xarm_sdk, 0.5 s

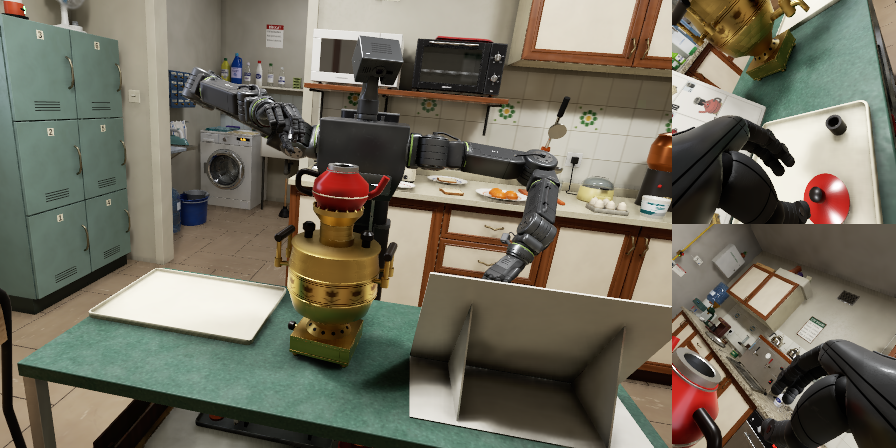R 563 -101 445, 53 44 -72, 55 47 69, 22, tips 12 22 104, 20 57 105, 5 57 105, -8 34 55, -18 32 50. L 372 381 89, 0 0 -100, -60 80 0, 32, tips 13 -17 104, 20 -62 105, 5 -61 105, -8 -34 56, -18 -33 50. Base. Camera 1371 96 532, -95 -12 -29, -15 99 8
right.set_servo_cartesian([562.9, -100.6, 444.5, 136.1, 0.2, 130.1])
right.set_gripper_position(229)
right.move_thumb(12.4, 22.4, 104.1)
right.move_index(19.8, 56.7, 105.2)
right.move_middle(5.0, 56.7, 104.9)
right.move_ring(-8.0, 34.2, 55.3)
right.move_little(-17.6, 32.3, 50.1)
left.set_servo_cartesian([371.6, 380.9, 88.6, 179.8, -0.2, -143.0])
left.set_gripper_position(337)
left.move_thumb(12.6, -16.9, 104.2)
left.move_index(19.7, -61.7, 105.2)
left.move_middle(5.3, -61.3, 105.0)
left.move_ring(-8.3, -33.5, 55.7)
left.move_little(-17.8, -32.9, 50.2)
base.move(0.0, 0.0, 0.0)

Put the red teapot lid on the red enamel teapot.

right.set_servo_cartesian([562.9, -100.5, 444.6, 136.0, 0.1, 130.1])
right.set_gripper_position(231)
right.move_index(19.8, 56.8, 105.2)
right.move_middle(5.0, 56.8, 104.9)
right.move_ring(-8.1, 34.2, 54.5)
right.move_little(-17.8, 32.7, 49.6)
left.set_servo_cartesian([373.5, 380.1, 46.7, 179.9, 0.2, -143.5])
left.set_gripper_position(339)
left.move_thumb(12.7, -17.6, 104.2)
left.move_index(19.7, -61.7, 105.1)
left.move_middle(5.3, -61.1, 105.1)
left.move_ring(-8.4, -33.5, 55.8)
left.move_little(-17.7, -33.0, 50.3)
